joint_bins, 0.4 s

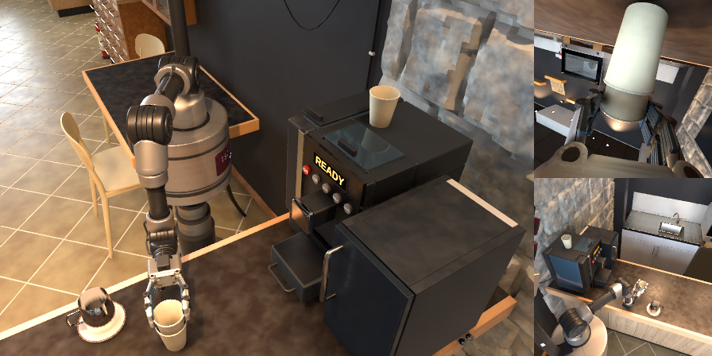R joints 78 79 94 -16 -83 2, 244 -649 131, 47 -88 0, 88 47 0, 67. Torso joints 215. Camera 630 -1165 1027, -20 75 -63, 97 25 -1

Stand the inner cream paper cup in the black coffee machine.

128 126 130 128 128 128 141 128
